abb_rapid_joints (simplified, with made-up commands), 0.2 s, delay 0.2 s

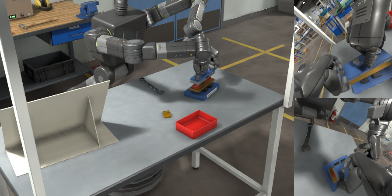R joints 106 16 -93 52 132 -91 -87, 567 -62 100, 0 -2 -100, -55 84 -1, 12, tips 18 28 106, 17 66 108, 7 45 63, -10 43 56, -22 42 51. L joints 128 23 -117 102 74 -65 87, 563 65 101, -1 1 -100, -100 -6 1, 13, tips 18 -27 107, 17 -66 107, 7 -44 66, -10 -42 58, -22 -41 52. Torso joints 179. Base. Camera 1408 -1533 909, -54 69 -47, 80 60 -4
T_ROB_R: MoveAbsJ [105.8,16.2,-93.3,51.6,131.9,-91.3,-86.6], v10, fine, tool0;
T_ROB_R: g_MoveTo 12.2;
T_ROB_R: Set_thumb [17.9,27.9,105.9];
T_ROB_R: Set_index [17.4,65.6,107.7];
T_ROB_R: Set_middle [6.6,44.7,62.7];
T_ROB_R: Set_ring [-9.9,43.3,55.8];
T_ROB_R: Set_little [-21.8,41.7,50.8];
T_ROB_L: MoveAbsJ [128.2,23.0,-117.4,102.0,74.3,-64.6,87.3], v10, fine, tool0;
T_ROB_L: g_MoveTo 13.4;
T_ROB_L: Set_thumb [18.3,-26.7,106.6];
T_ROB_L: Set_index [17.4,-66.0,107.3];
T_ROB_L: Set_middle [6.6,-44.2,65.7];
T_ROB_L: Set_ring [-9.7,-41.5,57.8];
T_ROB_L: Set_little [-22.2,-41.5,52.2];
Set_torso [179.2];
Set_base [0.0,0.0,0.0];

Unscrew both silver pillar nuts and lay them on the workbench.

T_ROB_R: MoveAbsJ [111.4,31.4,-100.3,79.9,123.1,-57.7,-40.0], v600, fine, tool0;
T_ROB_R: g_MoveTo 12.6;
T_ROB_R: Set_thumb [17.0,27.9,105.9];
T_ROB_R: Set_index [17.0,66.2,107.6];
T_ROB_R: Set_middle [6.6,43.6,72.2];
T_ROB_R: Set_ring [-9.8,40.8,63.0];
T_ROB_R: Set_little [-21.0,39.7,57.5];
T_ROB_L: MoveAbsJ [122.0,33.6,-112.0,98.2,90.1,-44.8,28.2], v300, fine, tool0;
T_ROB_L: g_MoveTo 12.9;
T_ROB_L: Set_thumb [17.9,-27.4,106.3];
T_ROB_L: Set_index [16.9,-66.8,107.1];
T_ROB_L: Set_middle [6.6,-44.0,73.2];
T_ROB_L: Set_ring [-9.7,-40.5,64.8];
T_ROB_L: Set_little [-21.2,-39.4,58.7];
